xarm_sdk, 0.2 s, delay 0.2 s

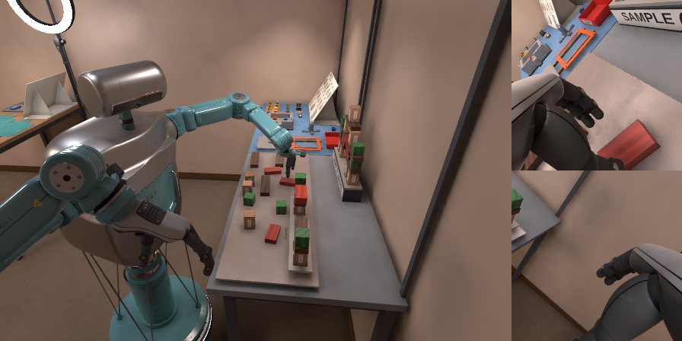R 453 -372 332, 0 0 -100, 98 20 0, 96, tips 15 -12 123, 21 106 124, 4 106 125. L 521 426 69, 0 1 -100, -2 -100 -1, 54, tips 15 -12 124, 22 -81 126, 4 -81 126. Base. Camera 698 -674 729, -25 82 -51, 96 28 -3
right.set_servo_cartesian([453.3, -371.6, 332.3, 179.7, 0.1, 101.4])
right.set_gripper_position(850)
right.move_thumb(15.0, -11.9, 123.1)
right.move_index(21.2, 105.6, 124.3)
right.move_middle(4.1, 106.2, 125.3)
left.set_servo_cartesian([520.7, 426.5, 69.1, -179.7, 0.0, -1.2])
left.set_gripper_position(477)
left.move_thumb(15.0, -12.3, 124.4)
left.move_index(21.6, -81.3, 125.5)
left.move_middle(4.2, -81.1, 125.6)
base.move(0.0, 0.0, 0.0)

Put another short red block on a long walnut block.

right.set_servo_cartesian([453.4, -371.3, 332.5, 179.7, 0.1, 101.4])
left.set_servo_cartesian([520.7, 426.6, 23.1, -179.7, 0.0, -1.2])
left.set_gripper_position(478)
left.move_thumb(15.0, -12.4, 124.4)
left.move_index(21.5, -81.3, 125.5)
left.move_middle(4.3, -81.1, 125.6)
base.move(0.0, 0.1, 0.0)
